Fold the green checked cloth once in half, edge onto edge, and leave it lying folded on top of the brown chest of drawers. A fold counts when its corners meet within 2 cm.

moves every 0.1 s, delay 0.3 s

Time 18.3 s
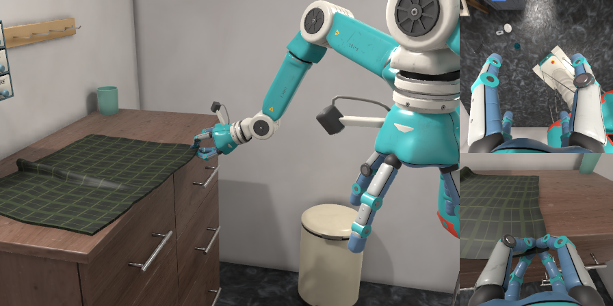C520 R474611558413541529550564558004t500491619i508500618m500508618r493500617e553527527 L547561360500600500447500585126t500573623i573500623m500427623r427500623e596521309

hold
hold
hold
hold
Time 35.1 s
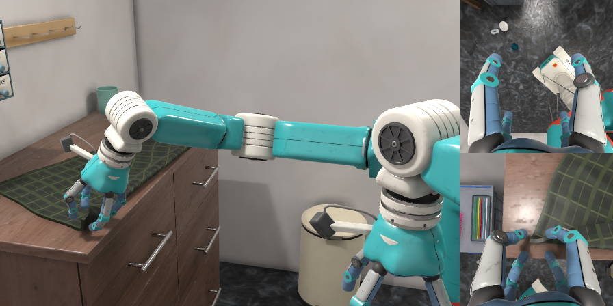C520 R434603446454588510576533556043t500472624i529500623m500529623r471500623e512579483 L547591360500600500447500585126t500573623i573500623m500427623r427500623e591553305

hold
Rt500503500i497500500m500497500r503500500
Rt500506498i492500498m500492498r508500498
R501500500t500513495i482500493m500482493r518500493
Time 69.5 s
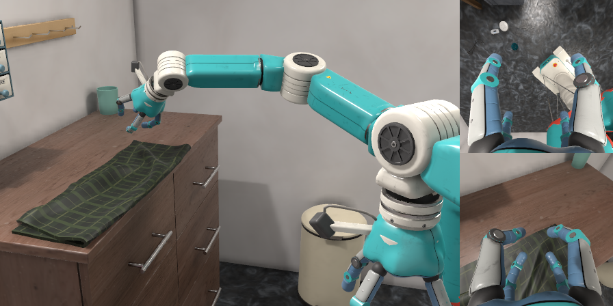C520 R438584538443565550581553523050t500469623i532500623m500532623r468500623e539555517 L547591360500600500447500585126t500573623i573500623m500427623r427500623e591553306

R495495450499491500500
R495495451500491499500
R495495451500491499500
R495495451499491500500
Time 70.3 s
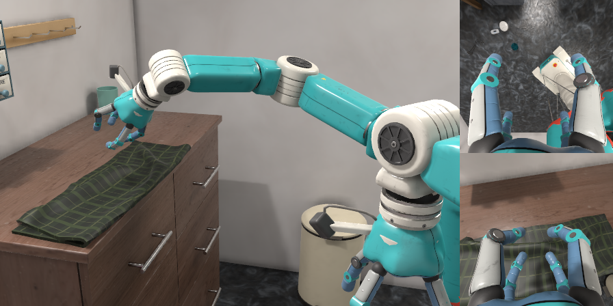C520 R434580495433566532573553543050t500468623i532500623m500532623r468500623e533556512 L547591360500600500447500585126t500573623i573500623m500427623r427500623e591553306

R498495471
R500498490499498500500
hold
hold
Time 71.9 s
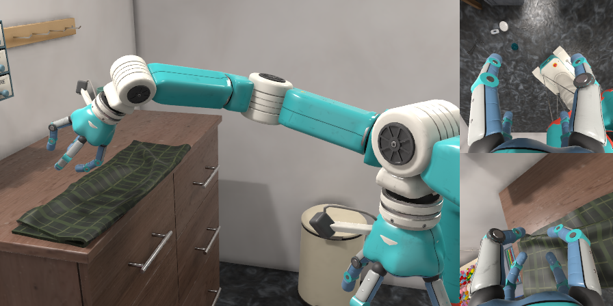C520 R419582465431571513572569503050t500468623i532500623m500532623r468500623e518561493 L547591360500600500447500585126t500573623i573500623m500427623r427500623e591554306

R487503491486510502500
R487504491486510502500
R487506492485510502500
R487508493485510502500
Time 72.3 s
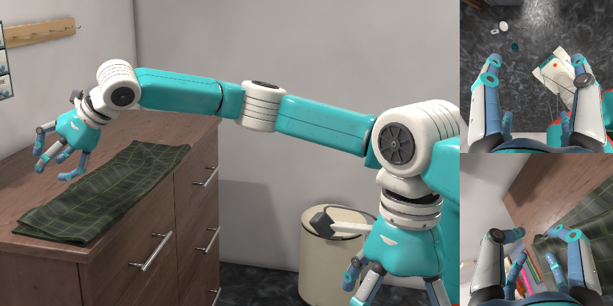C520 R413583461431572507569568476050t500468623i532500623m500532623r468500623e514563486 L547591360500600500447500585126t500573623i573500623m500427623r427500623e591553306

R487511494486510502500
R488513494486510502500
R488514494485510502500
R489513495486510502500
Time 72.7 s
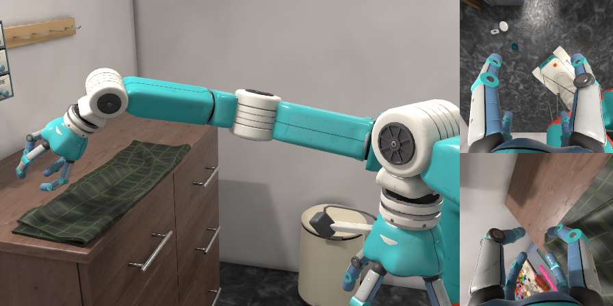C520 R407587457430571501562562452050t500468623i532500623m500532623r468500623e511566479 L547591360500600500447500585126t500573623i573500623m500427623r427500623e591553306

R493508497492506501500
hold
hold
hold
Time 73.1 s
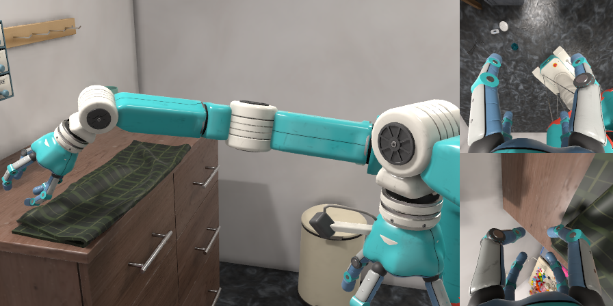C520 R401593454428569497553552432050t500468623i532500623m500532623r468500623e509570473 L547591360500600500447500585126t500573623i573500623m500427623r427500623e591553306

R498502499500501500500t500497500i503500500m500503500r497500500
R495506497t500496500i504500500m500504500r496500500
R494508496500501500500t500495500i505500500m500505500r495500500
R495508497m500504500r496500500
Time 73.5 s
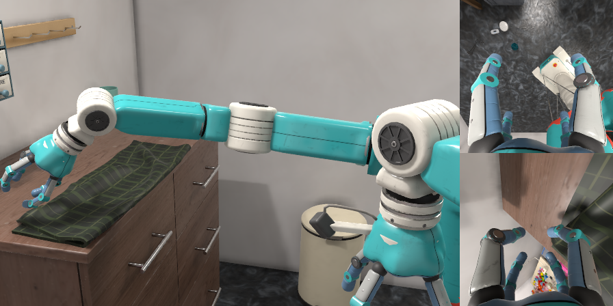C520 R401593454428569497552551432050t500468623i532500623m500532623r468500623e509570472 L547591360500600500447500585126t500573623i573500623m500427623r427500623e591553306

R497509499i503500500
R498510499t500499500
R499512500
R500511500
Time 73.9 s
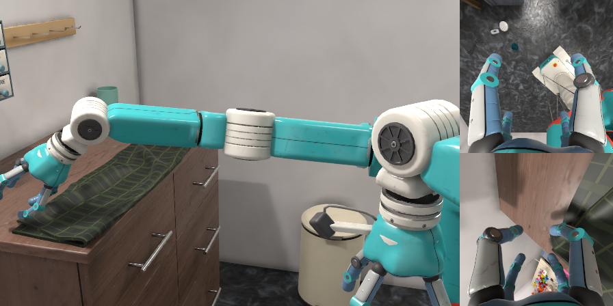C520 R398597453428569498551551431060t500463623i536500623m500537623r463500623e508571465 L547591360500600500447500585126t500573623i573500623m500427623r427500623e591553306

R500506500
R501502500
R501500500
R501500501500501500500m500501500
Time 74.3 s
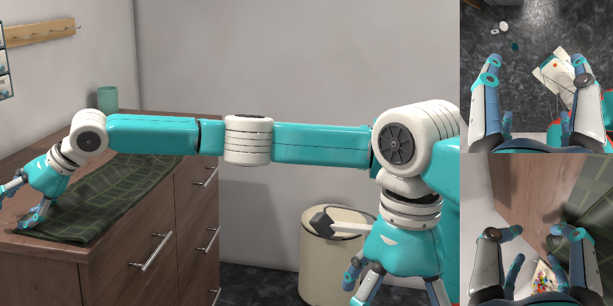C520 R397602453428569498551551431061t500463623i537500623m500537623r463500623e507573463 L547591360500600500447500585126t500573623i573500623m500427623r427500623e591553306

hold
hold
R500498501
R500496500i500500501m500499500r501500500
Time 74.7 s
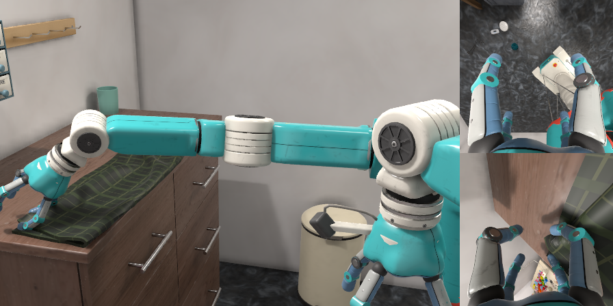C520 R398603452428569498551551431061t500463623i537500623m500537623r463500623e507574463 L547591360500600500447500585126t500573623i573500623m500427623r427500623e591553306

R501497500t500506499i492500498m500491498r509500498
R502499501t500503500i497500500m500497500r503500500
R502500501t500505499i493500499m500494499r507500499
R502499500t500513496i481500494m500482494r518500494
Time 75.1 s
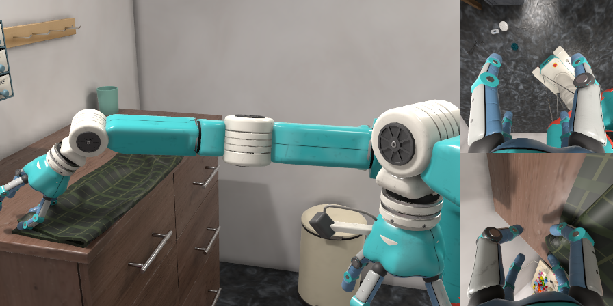C520 R398602452428569498551551431061t500463623i537500623m500537623r463500623e507573463 L547591360500600500447500585126t500573623i573500623m500427623r427500623e591554306

R502499500t500501500i498500500m500498500r502500500
R502500501t500509498i487500496m500487496r513500496
R502500500t500498502i504500503m500504503r496500503
R503500500t500503500i496500500m500496500r504500500
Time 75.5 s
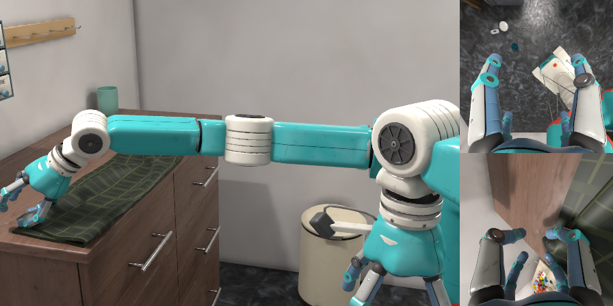C520 R398603452428569498551551431039t500473621i525500621m500525620r476500620e508574465 L547591360500600500447500585126t500573623i573500623m500427623r427500623e591554306

R503500501t500511496i484500494m500485494r515500494
R502500501t500502502i498500502m500499502r501500502
R502500500t500500502m500502503r498500503
R502500500t500498503i504500504m500504504r496500504
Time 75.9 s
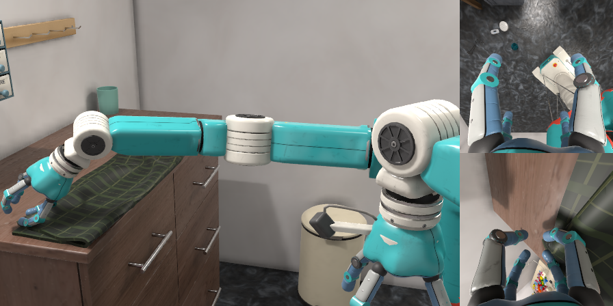C520 R399604452428569498551551431035t500474622i522500621m500522621r478500621e508575468 L547591360500600500447500585126t500573623i573500623m500427623r427500623e591553306

R503500501t500503501m500501502
Rt500505499i494500498m500495498r506500498
R502500501t500514493i481500490m500481490r520500490
R502501501t500505500i497500501m500497501r503500501
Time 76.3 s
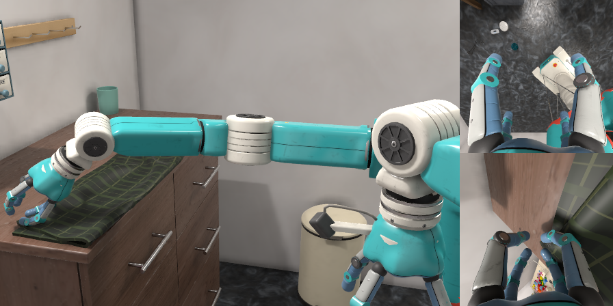C520 R400604453428569498551551431028t500477623i518500623m500519622r480500623e508575470 L547591360500600500447500585126t500573623i573500623m500427623r427500623e591553306

R502501500t500501502i501500503m500501503r500500503
R502500500t500498504i504500505m500504505r496500505
R503499500t500502501i500500502m500499502r501500502
R503500501t500503499i498500499m500498499r503500498
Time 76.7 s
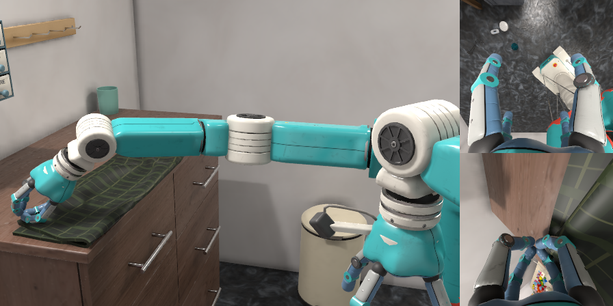C520 R400605453428569498551551431010t500487621i509500620m500510620r490500620e508576471 L547591360500600500447500585126t500573623i573500623m500427623r427500623e591554306

Rt500510495i487500493m500487493r515500492
Rt500502500i501500500m500499500r501500500
Rt500505498i494500497m500493497r507500497
Rt500499502i503500503m500502503r498500503
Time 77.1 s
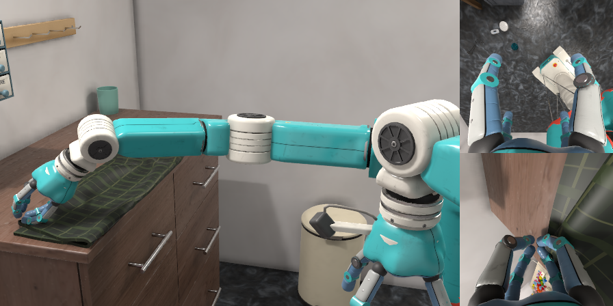C520 R401605453428569498551551431010t500487623i509500622m500510622r489500622e509576473 L547591360500600500447500585126t500573623i573500623m500427623r427500623e591553306

R501499500t500504498i494500498m500493497r507500497
Rt500514491i481500487m500480486r520500486
Rt500503499i497500499m500496498r504500498
Rt500509496i488500493m500486492r513500492
R501498500t500501502i500500503m500499502r501500502
R502498500t500502501i499500502m500498501
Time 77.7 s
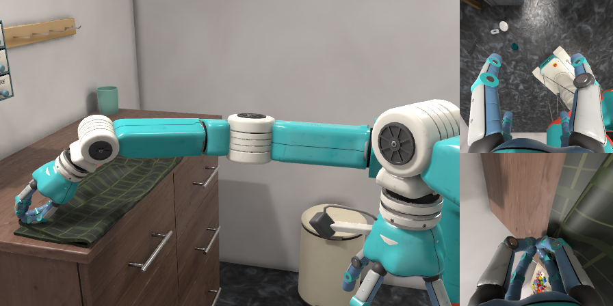C520 R401606453428569498551551431002t500492621i505500621m500507621r494500621e509576474 L547591360500600500447500585126t500573623i573500623m500427623r427500623e591554306

Rt500504501i498500502m500497501r503500502
Rt500506500i494500502m500493501r507500502
Rt500507499i492500501m500492501r508500501
Rt500509498i492500499m500489499r509500499
Rt500512493i484500492m500483492r517500492
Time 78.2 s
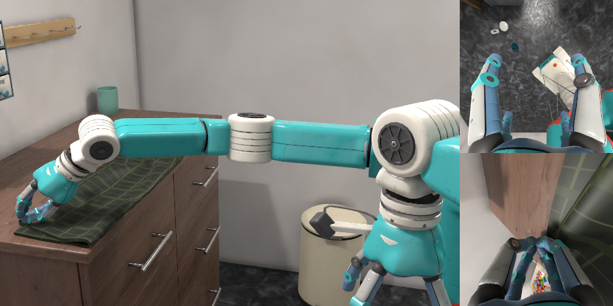C520 R402605453428569498551551431004t500491624i506500624m500509624r493500624e509576474 L547591360500600500447500585126t500573623i573500623m500427623r427500623e591553306

Rt500523485i466500478m500465478r535500478
Rt500532473i453500459m500451458r548500458
Rt500534471i451500452m500449452r550500451
hold
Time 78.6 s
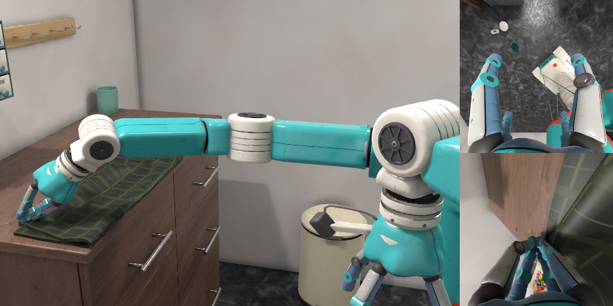C520 R402605453428569498551551431001t500492626i505500627m500507628r494500628e509576474 L547591360500600500447500585126t500573623i573500623m500427623r427500623e591553306

Rm500450451
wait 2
R503489499500497501500
R505479498500495501500e503488510
R507474498499494502500e503487513
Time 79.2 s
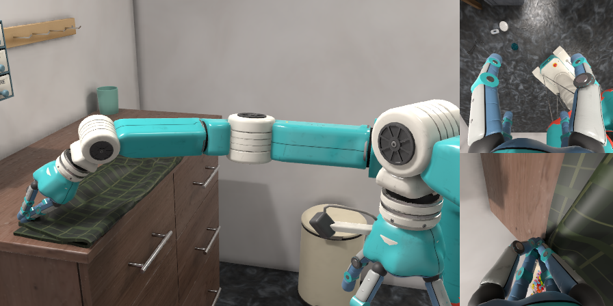C520 R402606453428569498551551431000t500495625i504500627m500506628r496500627e509576474 L547591360500600500447500585126t500573623i573500623m500427623r427500623e591553306

R507475497499495502500
R504485498500497501500
hold
R501498500t500504497i493500496m500491496r507500496
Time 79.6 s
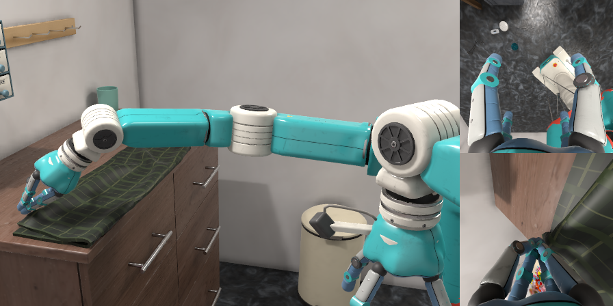C520 R403599451427568494554552434000t500495625i504500627m500506628r496500627e510573478 L547591360500600500447500585126t500573623i573500623m500427623r427500623e591553306

Rt500503497i497500494m500495494r503500494
Rm500495494r504500494
Rt500508495i490500491m500489490r510500491
Rt500507496i492500494m500491493r508500494
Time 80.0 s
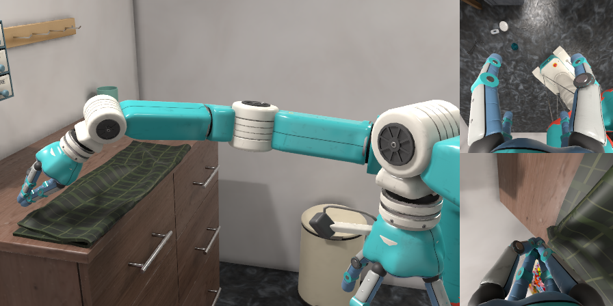C520 R404596451427568492555552435000t500494625i505500627m500506628r495500627e510571479 L547591360500600500447500585126t500573623i573500623m500427623r427500623e591553305

Rt500506497i493500496
R499499500t500503498i496500497m500495497r504500497
R498499500500501499500t500499499i501500498m500500498r499500498
R498499500500502499500t500492499i508500499m500507499r492500499
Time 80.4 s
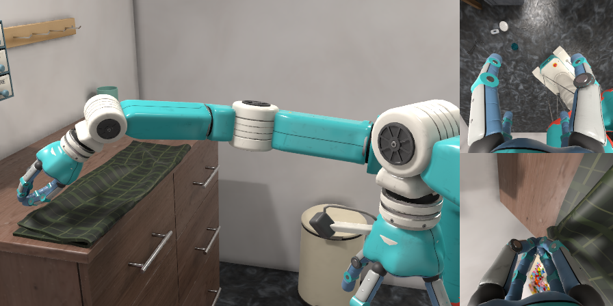C520 R404596451427568492555552435001t500493624i506500624m500508625r494500624e511571480 L547591360500600500447500585126t500573623i573500623m500427623r427500623e591553306

R498499500t500496499i505500499m500503499r496500499
R498499501500502500500t500491500i509500500m500508500r491500500
R498499500500502500500t500495500i506500500m500505500r495500500
R498499500500502499500t500493500i508500500m500508499r492500500
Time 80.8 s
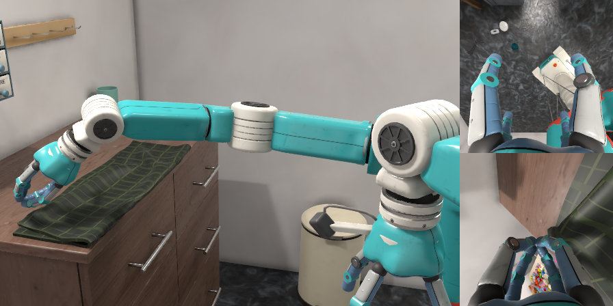C520 R403596451427568493555552434008t500489623i510500623m500510624r490500623e510571477 L547591360500600500447500585126t500573623i573500623m500427623r427500623e591553306

R498499500500502499500i505500500m500505500r495500500
R498499500t500494500i507500500m500507500r493500500
R498499501500502500500
R498499500500502500500t500495500i506500500m500506500r494500500
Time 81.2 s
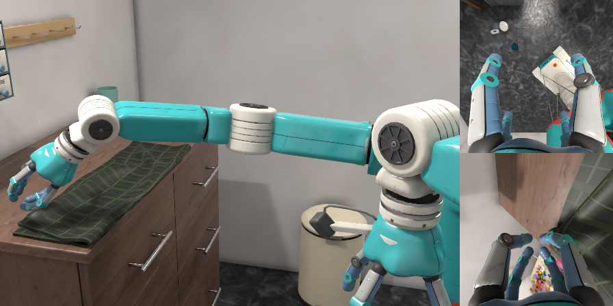C520 R402596451428569495554551433022t500482623i517500623m500517623r483500623e509571474 L547591360500600500447500585126t500573623i573500623m500427623r427500623e591553306

R498499500500502500500r495500500
R498499501500502500500t500495500i506500500m500506500r494500500
R498499501500502499500
R498499500t500494500i506500500m500506500r494500500
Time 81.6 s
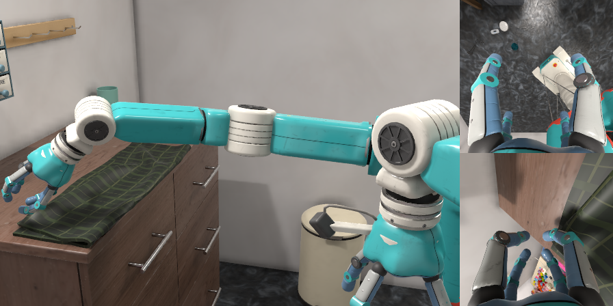C520 R401596451428569497552551431034t500476623i523500623m500523623r477500623e509571471 L547591360500600500447500585126t500573623i573500623m500427623r427500623e591553306

R498499499500502500500
R498501500500502500500t500494500i506500500m500506500r494500500
R499502501
R499504500500501500500t500496500i504500500m500504500r496500500
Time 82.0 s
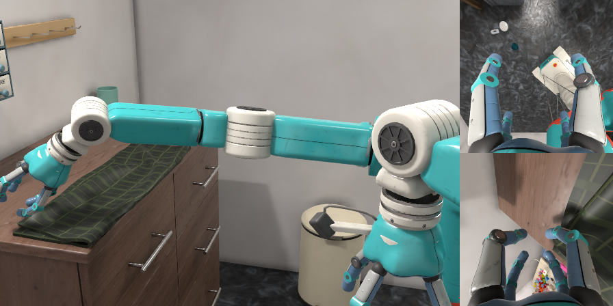C520 R400597451429570499551550430045t500471623i529500623m500529623r471500623e508571466 L547591360500600500447500585126t500573623i573500623m500427623r427500623e591553306

R500506501
R500508500
R500509501
R501511501
